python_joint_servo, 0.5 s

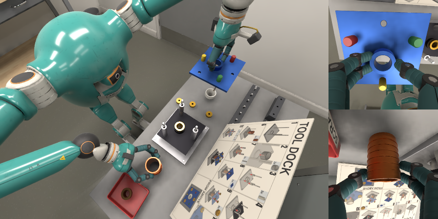R joints 128 91 -108 139 40 -43 -14, 521 -172 65, 66 32 -68, -44 90 -1, 51, tips 0 -34 145, 12 34 146, -12 33 147. L joints 140 69 -79 86 -66 107 -38, 521 201 257, 0 0 -100, 0 -100 0, 34, tips 0 26 145, 12 -25 146, -12 -24 146. Torso joints 364. Base. Camera 626 -185 634, -32 34 -88, 79 61 -6
right.servo_j([2.225, 1.580, -1.883, 2.420, 0.697, -0.753, -0.242])
right.gripper.move(0.051)
right.move_thumb(0.000, -0.034, 0.145)
right.move_index(0.012, 0.034, 0.146)
right.move_middle(-0.012, 0.033, 0.147)
left.servo_j([2.439, 1.201, -1.386, 1.508, -1.148, 1.866, -0.668])
left.gripper.move(0.034)
left.move_thumb(0.000, 0.026, 0.145)
left.move_index(0.012, -0.025, 0.146)
left.move_middle(-0.012, -0.024, 0.146)
torso.move(0.364)
base.move(0.000, 0.000, 0.000)

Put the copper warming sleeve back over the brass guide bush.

right.servo_j([2.333, 1.478, -1.880, 2.348, 1.016, -0.897, -0.292])
right.gripper.move(0.066)
right.move_thumb(0.000, -0.042, 0.145)
right.move_index(0.012, 0.041, 0.146)
right.move_middle(-0.012, 0.042, 0.147)
left.servo_j([2.441, 1.201, -1.385, 1.507, -1.148, 1.868, -0.668])
left.gripper.move(0.019)
left.move_thumb(0.000, -0.013, 0.124)
left.move_index(0.012, 0.007, 0.132)
left.move_middle(-0.012, 0.005, 0.134)
